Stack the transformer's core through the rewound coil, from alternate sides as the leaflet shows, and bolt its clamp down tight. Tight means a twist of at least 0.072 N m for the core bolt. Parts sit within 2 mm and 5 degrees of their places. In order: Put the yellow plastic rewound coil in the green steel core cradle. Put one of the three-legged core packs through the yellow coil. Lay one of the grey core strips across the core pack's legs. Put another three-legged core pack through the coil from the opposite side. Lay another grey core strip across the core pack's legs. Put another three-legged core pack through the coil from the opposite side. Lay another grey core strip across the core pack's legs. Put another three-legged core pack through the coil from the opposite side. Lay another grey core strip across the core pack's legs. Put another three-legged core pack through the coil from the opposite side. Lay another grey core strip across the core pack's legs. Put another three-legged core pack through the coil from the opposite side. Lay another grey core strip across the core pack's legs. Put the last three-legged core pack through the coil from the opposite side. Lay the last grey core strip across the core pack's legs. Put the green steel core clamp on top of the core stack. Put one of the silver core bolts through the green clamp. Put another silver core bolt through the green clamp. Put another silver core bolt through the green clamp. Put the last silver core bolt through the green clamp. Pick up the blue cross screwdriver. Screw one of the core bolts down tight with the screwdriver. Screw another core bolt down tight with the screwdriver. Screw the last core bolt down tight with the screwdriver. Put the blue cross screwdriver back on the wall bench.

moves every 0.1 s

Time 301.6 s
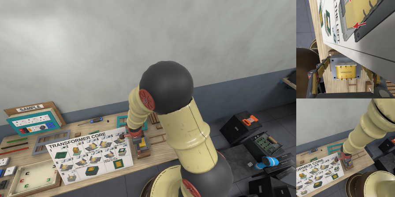C549 R483708329500600500474499597102e511543295

hold
hold
R501498499500501500488
hold
hold
hold
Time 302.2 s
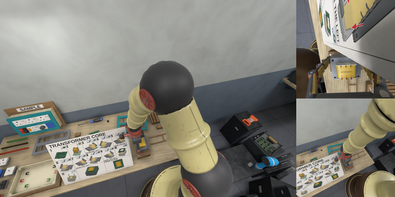C549 R483708329500600500475500597102e511543295

hold
hold
R502499499
hold
R502499499500500500491
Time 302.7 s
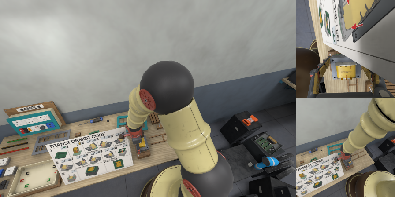C549 R483708329500600501475499597096e511543295

hold
hold
hold
R502499499500500500514
R502499499500500500510
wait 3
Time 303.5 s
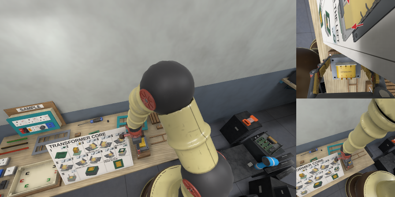C549 R483708329500600500475500597098e511543295

hold
hold
hold
hold
hold
R504483502
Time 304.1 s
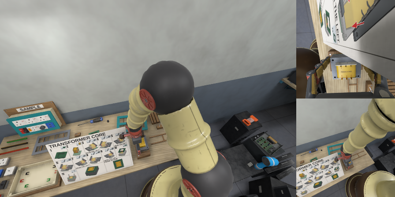C549 R483707329500600500475500597106e511543295

R507469504500499500500
R508463508500495501500
R507469511500490500500
R503475516500486500500
R501479518500484499500
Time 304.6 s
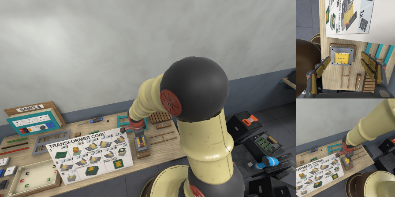C549 R485692335499600501460499592106e520537287

R501480519500483499500
R502480517500482500500
R502481518500482500500
R501483518500483500479
R497488520500483500500
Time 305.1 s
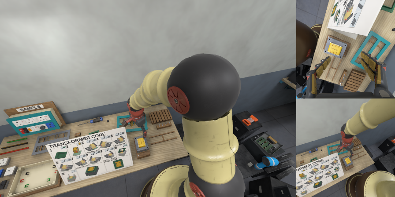C549 R485683344499600500433500575106e523535287

R492492521500483500500
R488495522501483500500
R486497522501483500500
R486497522501483500500
R487497522500483500500
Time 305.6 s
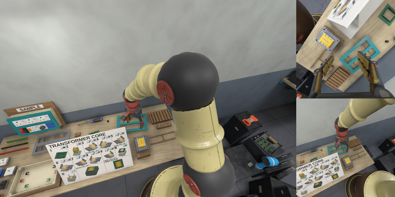C549 R478682356500600500414500550085e520538293

R487497523500483501500
R487497523500482501500
R486497523501482500500
R484497522501483500485
R481498519501483500500
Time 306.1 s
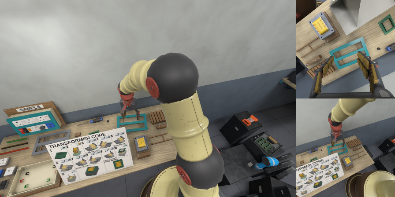C549 R470681368500600500402500521085e515543301

R479499514500484501500
R475500507500487501500
R470500500500490501500
R465501493501491500500
R462502490501492500500
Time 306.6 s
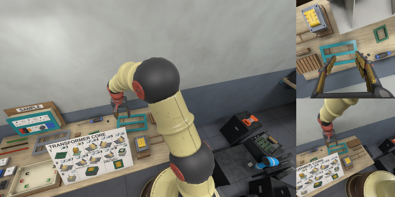C549 R454682369500600500400500499070e507547304

R460502488500492501500
R460502489500491501500
R461502489500491501500
R461502489500492501500
R461501489500492501500
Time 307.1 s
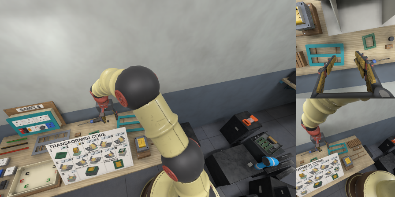C549 R433684364500600500401500484070e496552304

R461500489500491501500
R461500490500491501500
R461501491500492501500
R463505490500492501500
R465508489500492501500
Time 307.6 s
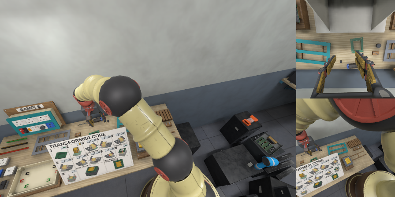C549 R413686359500600499405500469070e484560304

R470515487500494501500
R473522486
R478529486500498501500
R481533488
R486536490500499501500
